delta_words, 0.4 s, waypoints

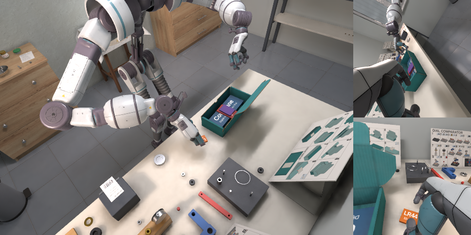R 25 869 582, 42 89 17, 37 0 -93, 27, tips 24 26 133, 25 91 135, 9 54 93. L 296 775 992, 38 85 -37, 65 4 76, 35, tips 23 -20 140, 23 -96 142, 9 -54 93. Base. Camera 907, -8 77 63, 99 10 0

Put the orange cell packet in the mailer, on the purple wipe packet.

R right 7 down 35 away 5 tipnear 2 cw 2 tipright 1 open 1t500500500i500500500m500500499 L right 0 tipaway 0 open 1t500500500i500500500m500500500 B500500500
